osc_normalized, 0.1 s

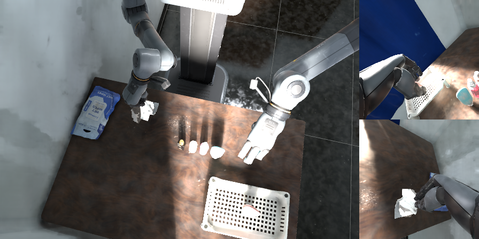R 406 -142 96, -19 9 -98, 80 -57 -21, 0, tips 14 39 124, 24 50 125, 6 49 126, -13 48 121. L 542 243 251, 26 -6 -96, -93 25 -26, 30, tips 17 -23 123, 26 -70 124, 6 -70 125, -13 -40 66. Camera 762 92 1019, -33 -8 -94, -23 97 0

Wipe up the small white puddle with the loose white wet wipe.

[0.029, -0.016, -0.035, 0.000, 0.000, 0.000, 1.00, 0.000, 0.000, 0.000, 0.000, 0.000, 0.000, 0.000, 0.000, 0.000, 0.000, 0.000, 0.000, 0.000, 0.000, 0.000, 0.000, 0.000, 0.000, 0.36, 0.000, 0.000, 0.000, 0.000, 0.000, 0.000, 0.000, 0.000, 0.000, 0.000, 0.000, 0.000]
